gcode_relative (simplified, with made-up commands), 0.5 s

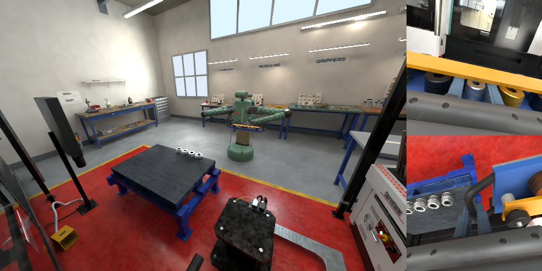R 737 12 912, 50 0 -87, 0 100 0, 12. L 737 263 915, 100 0 8, 1 -100 -1, 31. Base. Camera 2467 714 1537, -77 -50 -39, -53 85 -5

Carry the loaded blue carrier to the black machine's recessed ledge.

T1 G91 G1 X0.7 Y-0.9 Z-0.6 A0.0 B0.0 C0.0 S0.3
T2 G91 G1 X0.7 Y-0.9 Z-0.3
M100 (base) 60.9 -126.6 -0.1
